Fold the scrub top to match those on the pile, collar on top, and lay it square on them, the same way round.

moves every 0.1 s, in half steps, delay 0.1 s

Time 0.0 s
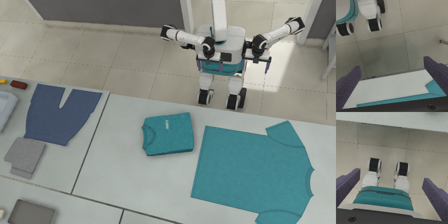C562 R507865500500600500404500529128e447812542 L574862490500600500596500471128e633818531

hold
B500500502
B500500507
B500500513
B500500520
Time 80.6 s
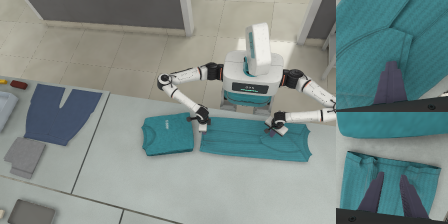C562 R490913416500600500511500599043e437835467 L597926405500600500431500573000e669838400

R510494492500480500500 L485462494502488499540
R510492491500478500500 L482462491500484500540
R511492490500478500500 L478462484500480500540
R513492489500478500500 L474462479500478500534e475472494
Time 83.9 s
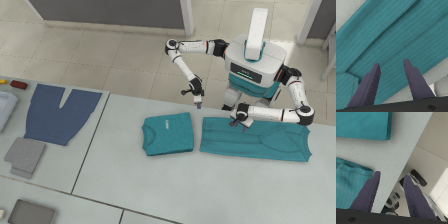C562 R483908463500600500496500600048e449831529 L547905412500600500425500566048e618827392

hold
R501500497500494500500 L490500495498498501500
R502500493500488500500 L480500490498494501500
R503500491499484503500 L475500487497492503500
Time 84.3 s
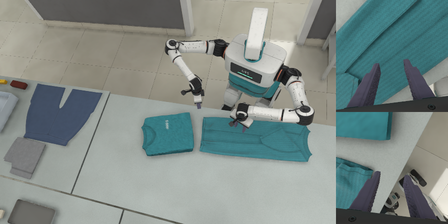C562 R483908463500600500494500600048e449831529 L546905412500600499425500566048e617826393

R505502490499482503500 L475502487497492503500
R505502490498482501500 L472502486497492503500
R504502488498480501500 L467502483495492504500
R504502486499478503500 L463500483495490504500
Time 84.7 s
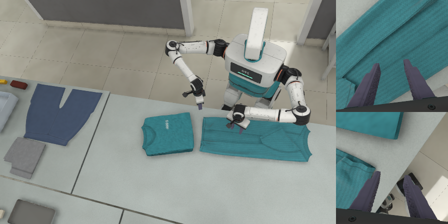C562 R484908461499600499481501598048e450832527 L540905409498600497421500561048e613827393

R506502485501476502500 L463500483495490504500
R508504485501474502500 L461502483493490504500
R508504485499474503500 L458504482493488504500
R508504485499474503500 L456504483495488504500
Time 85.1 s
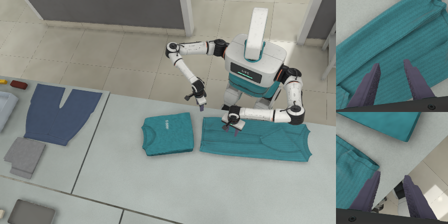C562 R485909458498600499463500593048e450832523 L531906405496600493416501555048e606827394

R507506483499472503500 L456504483495488504500
R507506483498470501500e504496486 L456506483493486504500
R507506483498470501500 L455506483493486504500
R509508482497470503500 L453504486493488504500
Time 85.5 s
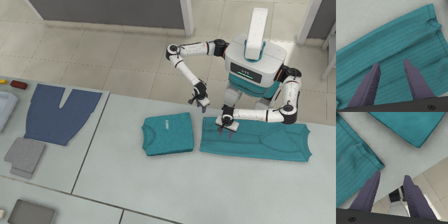C562 R487910454496600497444500583048e451832519 L522907401495599488411501546048e598827396

R509510482499470503500 L455506485491488505500
R509508482499472503500 L456508487491488505500
R509508482496472501500 L456510487493490504500
R509510482494470502500 L456512489492490503500
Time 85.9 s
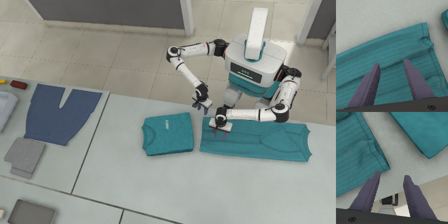C562 R489912450495600495427500568048e452832515 L512908398493598482407501537048e589829400

R509512482494472502500 L458516488492490503500
R510514484494474502500 L459518490492490503500
R510514484494474502500 L461518490493490504500
R508514485497474503500 L463518491493490504500
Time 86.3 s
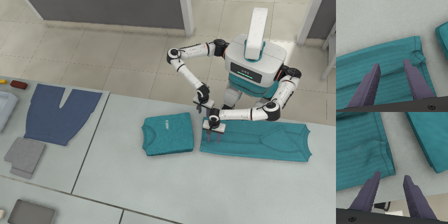C562 R491914446495599490414501550048e452834513 L502912395494597476405501530048e580832404

R510514484496476501500 L466520492492490503500
R508516485496478501500 L467518494492492503500
R506516487496480501500 L469518495494494502500
R507514489496482501500e503498495 L473518494494494502500
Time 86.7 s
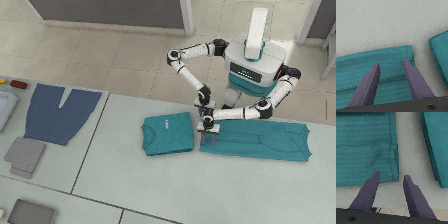C562 R493918442496599486405501531048e452837510 L493916394494595471402500522048e570837410

R507512489496482501500e503500495 L475516495494494502500
R507510489496484501500 L477514499494494502500
R504510492498486501500 L480512498496494501500
R503504495498492501500 L489508499
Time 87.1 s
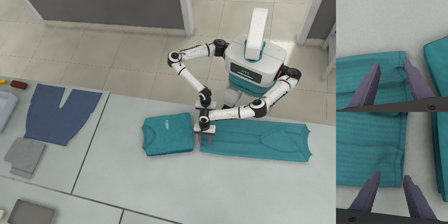C562 R494920440497599484402500520048e452837510 L489919393495594467402500518048e566840414

L497502499499500503500
hold
R500500500
hold
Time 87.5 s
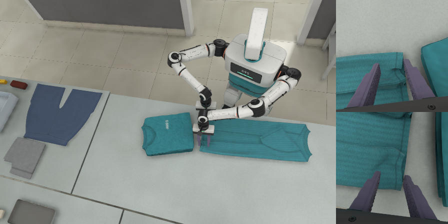C562 R495921440497598483401500516048e452838509 L487920393494594466401500516048e565841415

hold
hold
L499500498
hold
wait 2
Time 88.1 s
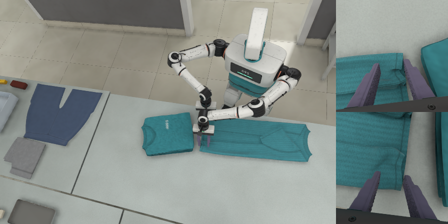C562 R495921440497598483401500516048e452838509 L487920392494594466401499517048e565841415

R503506501 L501506497
R504514501 L504512494
R509520501 L508518491
R509522501 L508522493
R504524501 L505526496
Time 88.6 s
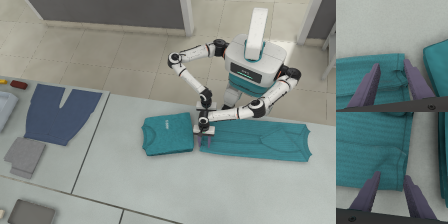C562 R496924440497598483401500517048e452839508 L488923391494594466401500517048e565842414

R503526501 L501526497
R502526499 L500526500
R500524500 L500524500
R500520500 L500522500
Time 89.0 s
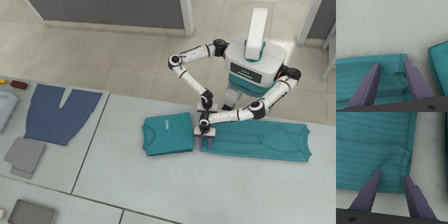C562 R497929440497598483401500517048e452842507 L489929391494594466401500517048e565845413

R500516500 L500516500
L500508500
R500506500
hold
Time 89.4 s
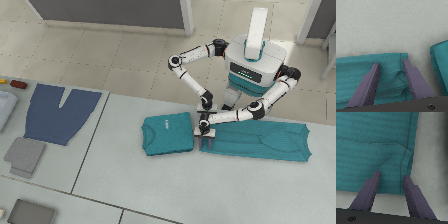C562 R497932440497598483401500516048e452843506 L489932391494594466401499517048e565847413

hold
R500506500500500500495 L500504500502500499494
hold
R498506501500500500495
hold
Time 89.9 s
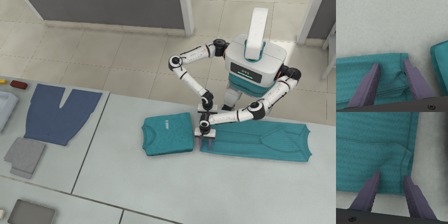C562 R497932440497598483401500516048e452843506 L489932391494594466401499517047e565847413

hold
R500506500
R500506500501500497494 L500504500499500498494
hold
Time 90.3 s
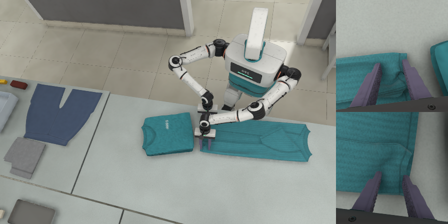C562 R496932440497598483401500516043e452843506 L489932391494594466401499517037e565847413

R500506500500500500494
hold
hold
hold
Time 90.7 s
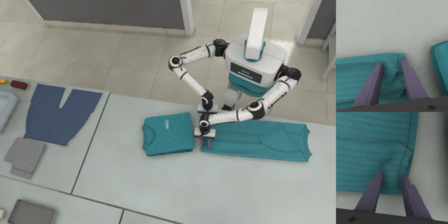C562 R496932440497598483401499516037e452843506 L489932391494594466401500517037e564847414

R500506500499500498494 L500504500500500500494
hold
R500506500502500499494
hold
hold
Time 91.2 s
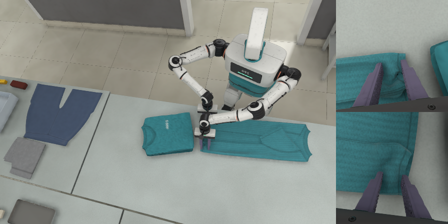C562 R496932440497598483401500516033e452843506 L489932391494594466401500517032e565847414

hold
R500506500499500498493 L500504500502500499495
hold
hold
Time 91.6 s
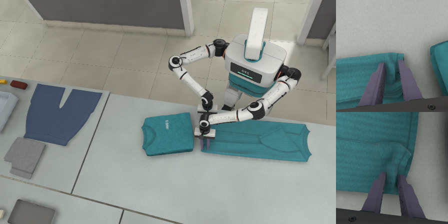C562 R496932440497599483401500516026e452844506 L489932391494594466401500517026e565847414

R500506500500500500494 L503504501500500500494
hold
L500504500
hold
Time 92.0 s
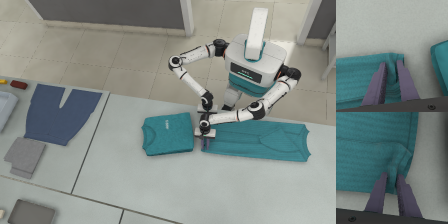C562 R496932440497598483401500516020e452844506 L489932391494594466401499517021e565847413

R501506502500500500494 L500504500502500499494
hold
hold
hold
R501506502501500497492 L500504500499500498492
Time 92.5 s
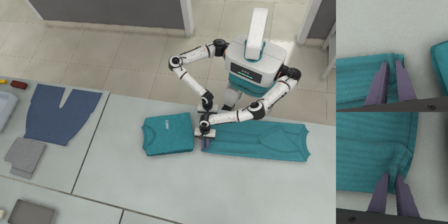C562 R496932440497598482401500516015e452843506 L489932391494594466401499517015e565847413

R501506502501500497492 L500504500499500498492
L500504500500500500500
R498506501
hold
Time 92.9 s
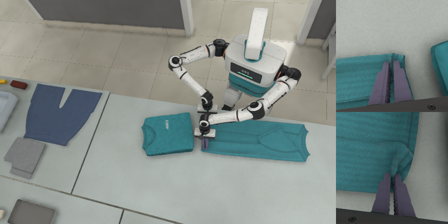C562 R497932440498598483401500516007e452844506 L489932391494594466401500516008e565847414

hold
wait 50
R498498501501500502500 L498494501501500502500
R497486503501500504500 L498484501501500504500
R498476501502500506500 L498476501501500504500
